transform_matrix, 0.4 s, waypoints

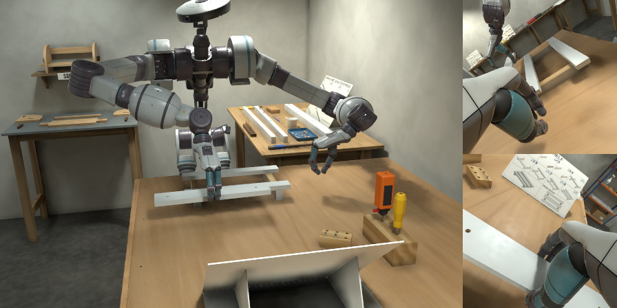R 738 -45 893, 0 0 -100, 100 0 0, 66, tips 21 13 153, 30 99 155, 6 99 155. L 611 392 891, 0 -15 -99, 0 99 -15, 8, tips 21 -44 153, 29 -73 155, 6 -72 155. Base. Camera 2153 -198 1496, -94 15 -31, 16 99 -3
right matrix: 0.003 1.000 0.000 0.738 1.000 -0.003 0.000 -0.045 0.000 0.000 -1.000 0.893; gripper: 0.066; thumb: 0.021 0.013 0.153; index: 0.030 0.099 0.155; middle: 0.006 0.099 0.155
left matrix: -1.000 0.001 0.000 0.611 0.001 0.988 -0.153 0.392 0.000 -0.153 -0.988 0.891; gripper: 0.008; thumb: 0.021 -0.044 0.153; index: 0.029 -0.073 0.155; middle: 0.006 -0.072 0.155
base: 0.000 0.000 0.000

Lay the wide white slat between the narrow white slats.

right matrix: 0.004 1.000 -0.005 0.685 1.000 -0.004 -0.010 -0.014 -0.010 -0.005 -1.000 0.904; gripper: 0.051; thumb: 0.021 0.020 0.153; index: 0.030 0.094 0.155; middle: 0.006 0.096 0.154
left matrix: -1.000 0.001 0.000 0.611 0.001 0.988 -0.153 0.392 -0.001 -0.153 -0.988 0.891; index: 0.029 -0.073 0.154; middle: 0.006 -0.072 0.154
